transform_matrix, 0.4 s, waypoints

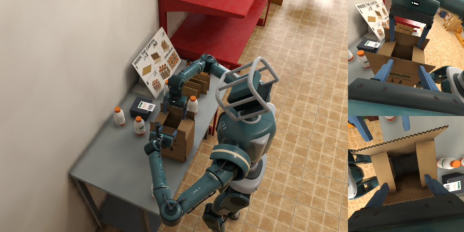R 402 -29 1153, -1 15 -99, 100 4 0, 94. L 386 90 1162, 3 -87 -49, -100 -4 0, 66. Base. Camera -14 929 2432, 25 -58 -78, -92 -39 -1
right matrix: -0.040 0.999 -0.005 0.402 0.988 0.041 0.152 -0.029 0.152 0.001 -0.988 1.153; gripper: 0.094
left matrix: 0.019 -0.999 0.033 0.386 -0.494 -0.038 -0.869 0.090 0.869 0.000 -0.494 1.162; gripper: 0.066
base: 0.000 0.000 0.000

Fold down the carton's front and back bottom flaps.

right matrix: -0.041 0.999 -0.004 0.402 0.987 0.041 0.153 -0.028 0.153 0.002 -0.988 1.124
left matrix: 0.014 -0.999 0.035 0.381 -0.358 -0.038 -0.933 0.088 0.934 0.001 -0.358 1.164
